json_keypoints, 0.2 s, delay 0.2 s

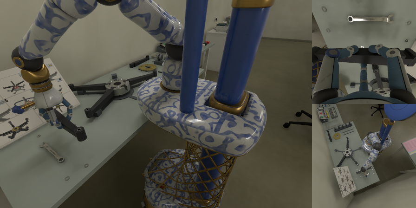R 347 420 909, 1 0 -100, 87 -49 1, 35, tips 0 -24 145, 20 10 145, -26 14 147. Base. Camera -237 572 1296, 49 -66 -56, -82 -58 -3
{"arm": {"points": [346.5, 420.2, 1029.5, 323.2, 433.8, 909.3, 371.4, 407.1, 909.6], "thumb": [0.0, -24.3, 145.4], "index": [20.2, 9.8, 144.8], "middle": [-26.3, 14.1, 147.0]}, "base": [0.0, 0.0, 0.000]}

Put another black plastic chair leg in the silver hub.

{"arm": {"points": [346.6, 419.7, 1030.4, 329.7, 429.9, 910.3, 365.1, 410.2, 910.5], "thumb": [0.0, -19.2, 143.7], "index": [12.5, 10.3, 142.6], "middle": [-14.0, 6.2, 142.0]}, "base": [37.5, -106.0, -0.002]}
